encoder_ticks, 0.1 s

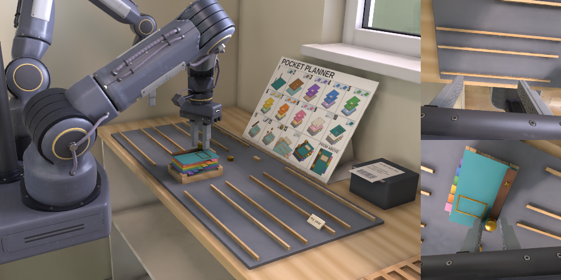R joints -7 60 35 86 -54 65 -141, 476 30 84, 0 0 -100, -43 90 0, 27. L joints -1 18 -8 109 -22 53 7, 413 280 160, -1 0 -100, 1 -100 0, 85. Torso joints 480. Base. Camera -88 -1059 552, 45 82 -35, 88 -48 1
1972,2735,2448,3030,1430,2785,441,27,2036,2255,1956,3288,1799,2651,2129,85,480,0,0,2048

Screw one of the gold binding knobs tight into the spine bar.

1972,2734,2447,3030,1430,2785,443,9,2035,2255,1956,3287,1799,2651,2129,85,480,0,0,2048
